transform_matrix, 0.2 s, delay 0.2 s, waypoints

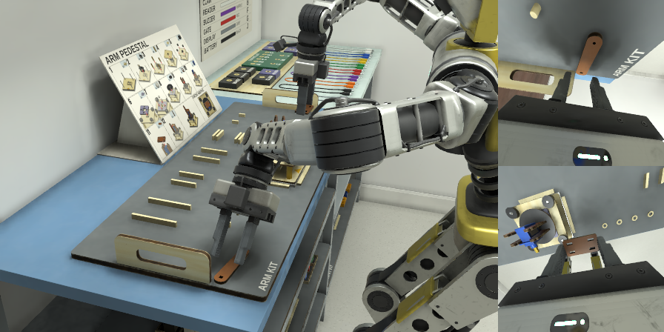R 391 -82 155, 5 -1 -100, 1 -100 1, 59. L 388 419 49, 7 64 -77, -99 11 0, 37. Base. Camera 97 1110 588, 31 -84 -44, -94 -35 1
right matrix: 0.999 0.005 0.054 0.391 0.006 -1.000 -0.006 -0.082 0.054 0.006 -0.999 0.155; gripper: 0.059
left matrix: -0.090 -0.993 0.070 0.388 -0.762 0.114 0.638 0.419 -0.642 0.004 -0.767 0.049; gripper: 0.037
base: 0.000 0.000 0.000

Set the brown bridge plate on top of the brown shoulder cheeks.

right matrix: 0.999 0.008 0.051 0.425 0.008 -1.000 -0.004 0.005 0.051 0.004 -0.999 0.182; gripper: 0.046
left matrix: -0.090 -0.993 0.070 0.388 -0.762 0.114 0.637 0.419 -0.641 0.004 -0.767 0.049
base: 0.000 0.000 0.001
